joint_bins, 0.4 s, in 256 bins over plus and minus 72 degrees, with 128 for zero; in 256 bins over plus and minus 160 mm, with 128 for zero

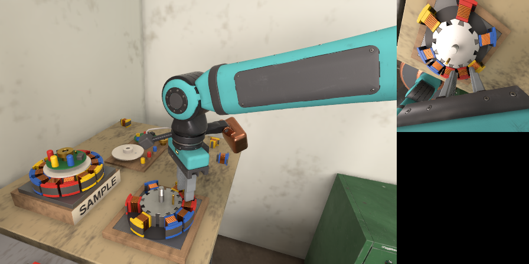R joints -2 -18 126 0 71 121, 460 15 64, 0 0 -100, 87 -49 0, 30. Base. Camera 215 364 408, 49 -77 -42, -83 -56 6

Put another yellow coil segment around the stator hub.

130 129 122 129 133 127 80 128 128 128
